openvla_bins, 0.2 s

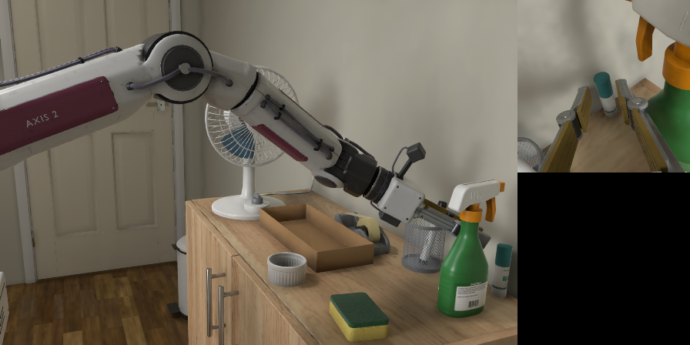R 384 109 857, 89 45 -3, -15 22 -96, 33. Camera 409, 1 -97 -22

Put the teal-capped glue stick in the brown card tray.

135 134 130 128 128 128 58
